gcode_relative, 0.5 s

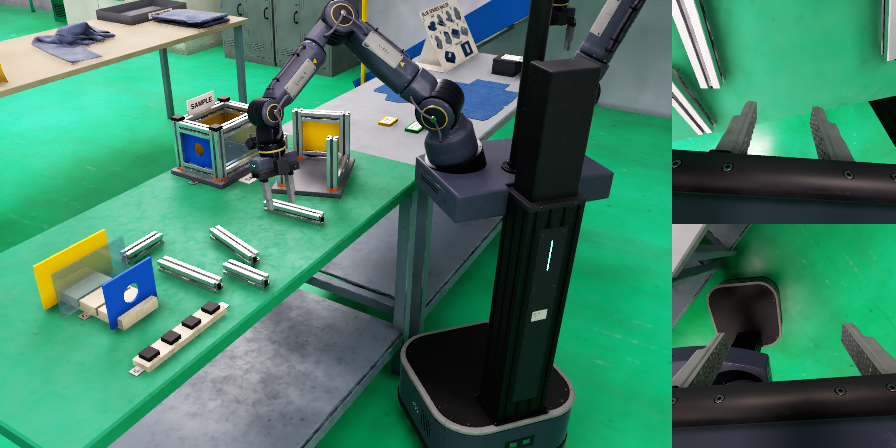R 333 -295 351, 0 0 -100, 0 -100 0, 110. L 2 647 125, -22 -8 -97, 32 -95 0, 52. Base. Camera -1457 961 888, 83 -26 -49, -30 -95 0

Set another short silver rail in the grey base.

T1 G91 G1 X-0.2 Y0.4 Z0.2
T2 G91 G1 X-90.5 Y71.4 Z-33.6 A0.3 B-1.0 C14.4 S51.6
